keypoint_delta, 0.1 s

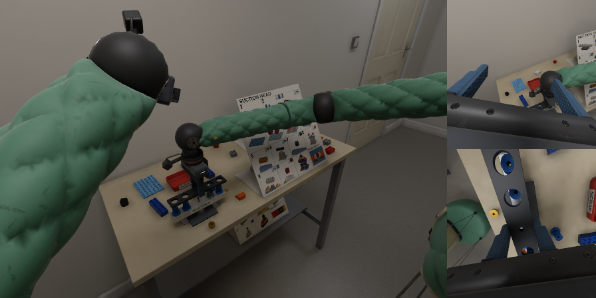R -122 539 628, 1 100 0, -57 0 82, 39. L -175 133 472, -29 35 89, 92 36 16, 110. Base. Camera 660, -3 52 86, 100 6 0

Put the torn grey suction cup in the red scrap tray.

R523499496478499533523499468 L496521510505497492531513513 B500500500
